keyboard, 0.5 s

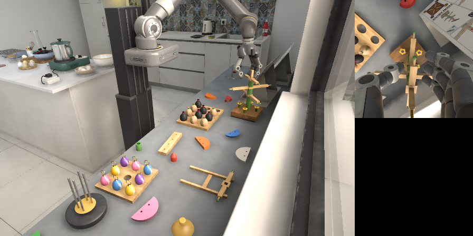R 392 414 1275, 7 100 -3, 97 -6 24, 41, tips 0 -33 176, 30 31 178, 0 31 179, -30 31 178. Base. Camera 1451, -2 48 88, 100 3 0

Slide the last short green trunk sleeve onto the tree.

> a4 r24 w6
